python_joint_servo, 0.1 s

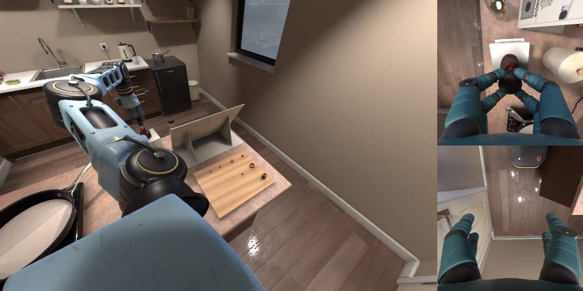R joints -31 147 33 94 -44 77 120, 485 -241 1284, 0 0 -100, 0 100 0, 112, tips 19 -66 131, 19 66 131, -19 66 131, -19 -66 131. L joints 65 117 -85 51 109 -84 28, 78 781 1166, 0 0 -100, 9 -100 0, 11, tips 20 13 129, 19 -14 130, -19 -12 130, -19 13 130. Torso joints 877. Base. Head 58 45. Camera 95 68 1580, 38 60 -71, 85 -53 0
right.servo_j([-0.547, 2.558, 0.571, 1.637, -0.768, 1.340, 2.096])
right.gripper.move(0.112)
right.move_thumb(0.019, -0.066, 0.131)
right.move_index(0.019, 0.066, 0.131)
right.move_middle(-0.019, 0.066, 0.131)
right.move_ring(-0.019, -0.066, 0.131)
left.servo_j([1.134, 2.042, -1.480, 0.890, 1.909, -1.463, 0.494])
left.gripper.move(0.011)
left.move_thumb(0.020, 0.013, 0.129)
left.move_index(0.019, -0.014, 0.130)
left.move_middle(-0.019, -0.012, 0.130)
left.move_ring(-0.019, 0.013, 0.130)
torso.move(0.877)
base.move(0.000, 0.000, 0.000)
head.move(1.011, 0.784)

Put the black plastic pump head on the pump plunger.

right.servo_j([-0.545, 2.558, 0.572, 1.638, -0.767, 1.341, 2.097])
left.servo_j([1.142, 2.033, -1.498, 0.880, 1.913, -1.456, 0.489])
left.gripper.move(0.000)
left.move_thumb(0.018, -0.008, 0.119)
left.move_index(0.021, 0.021, 0.108)
left.move_middle(-0.017, 0.022, 0.108)
left.move_ring(-0.017, -0.022, 0.107)
head.move(1.009, 0.784)
